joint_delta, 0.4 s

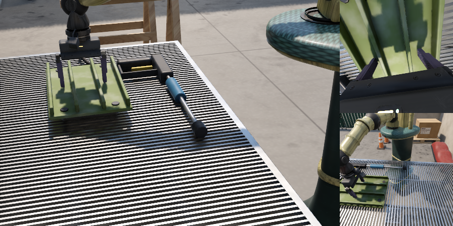R joints -34 80 -11 33 16 69 71, 635 374 63, -6 6 -100, 70 71 0, 110. Torso joints 730. Camera -298 1403 656, 47 -75 -46, -85 -52 -2

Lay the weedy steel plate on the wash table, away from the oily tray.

R500506501496500496500500
